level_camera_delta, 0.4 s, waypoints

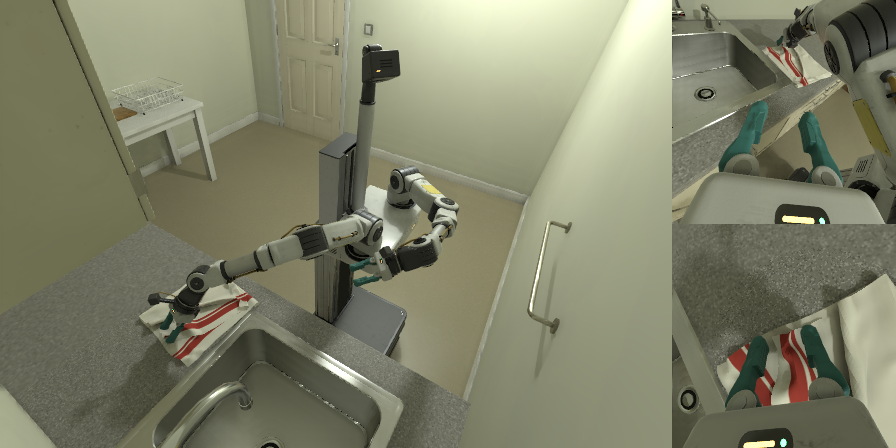R -451 886 537, -53 75 -40, -60 0 80, 37. L 82 724 627, -93 35 -13, -16 -4 99, 36. Camera 1837, 2 65 76, 100 -3 0

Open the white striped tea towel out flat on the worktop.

R500517498500499500500 L500500500500501499500
